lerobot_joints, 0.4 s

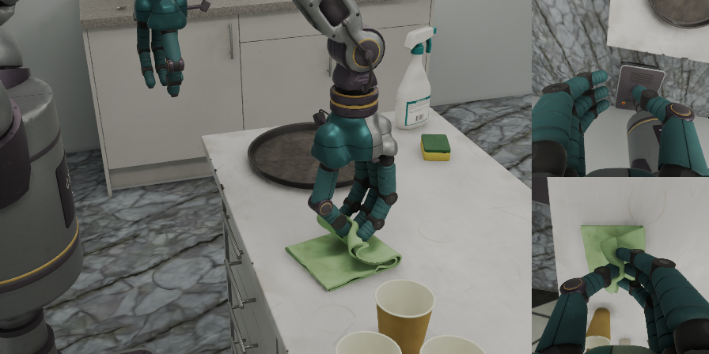R joints 0 45 -14 97 -17 36 -10, 700 -301 85, 1 0 -100, 97 25 1, 6, tips 0 -17 231, 37 3 233, 0 17 235, -37 4 233. L joints -6 13 -17 138 -33 30 118, 433 292 193, 0 0 -100, 15 -99 0, 52, tips 0 42 232, 37 -39 235, 0 -38 234, -37 -39 235. Torso joints 241. Camera 294 -1330 783, 20 85 -48, 97 -24 -3
{"right_j1.pos": -0.2, "right_j2.pos": 44.9, "right_j3.pos": -13.7, "right_j4.pos": 97.4, "right_j5.pos": -17.2, "right_j6.pos": 35.9, "right_j7.pos": -10.1, "right_grip.pos": 3, "right_thumb_x.pos": 0.0, "right_thumb_y.pos": -17.2, "right_thumb_z.pos": 231.2, "right_index_x.pos": 36.8, "right_index_y.pos": 2.7, "right_index_z.pos": 233.1, "right_middle_x.pos": 0.0, "right_middle_y.pos": 16.7, "right_middle_z.pos": 234.9, "right_ring_x.pos": -36.8, "right_ring_y.pos": 3.7, "right_ring_z.pos": 232.9, "left_j1.pos": -6.0, "left_j2.pos": 13.4, "left_j3.pos": -16.9, "left_j4.pos": 137.7, "left_j5.pos": -33.4, "left_j6.pos": 29.6, "left_j7.pos": 117.5, "left_grip.pos": 26, "left_thumb_x.pos": 0.0, "left_thumb_y.pos": 41.7, "left_thumb_z.pos": 232.0, "left_index_x.pos": 36.8, "left_index_y.pos": -38.8, "left_index_z.pos": 234.7, "left_middle_x.pos": 0.0, "left_middle_y.pos": -38.5, "left_middle_z.pos": 234.5, "left_ring_x.pos": -36.8, "left_ring_y.pos": -38.8, "left_ring_z.pos": 234.7, "t1.pos": 241.1}

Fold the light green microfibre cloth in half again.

{"right_j1.pos": -1.7, "right_j2.pos": 45.3, "right_j3.pos": -13.5, "right_j4.pos": 93.1, "right_j5.pos": -15.9, "right_j6.pos": 40.3, "right_j7.pos": -8.0, "right_grip.pos": 0, "right_thumb_x.pos": 0.0, "right_thumb_y.pos": -9.7, "right_thumb_z.pos": 227.8, "right_index_x.pos": 36.9, "right_index_y.pos": 0.9, "right_index_z.pos": 232.6, "right_middle_x.pos": 0.0, "right_middle_y.pos": 10.1, "right_middle_z.pos": 232.3, "right_ring_x.pos": -36.9, "right_ring_y.pos": 3.1, "right_ring_z.pos": 232.3, "left_j1.pos": -6.0, "left_j2.pos": 13.4, "left_j3.pos": -16.9, "left_j4.pos": 137.7, "left_j5.pos": -33.4, "left_j6.pos": 29.6, "left_j7.pos": 117.5, "left_grip.pos": 26, "left_thumb_x.pos": 0.0, "left_thumb_y.pos": 41.9, "left_thumb_z.pos": 232.3, "left_index_x.pos": 36.9, "left_index_y.pos": -39.0, "left_index_z.pos": 234.7, "left_middle_x.pos": 0.0, "left_middle_y.pos": -38.7, "left_middle_z.pos": 234.5, "left_ring_x.pos": -36.9, "left_ring_y.pos": -38.4, "left_ring_z.pos": 234.9, "t1.pos": 241.1}
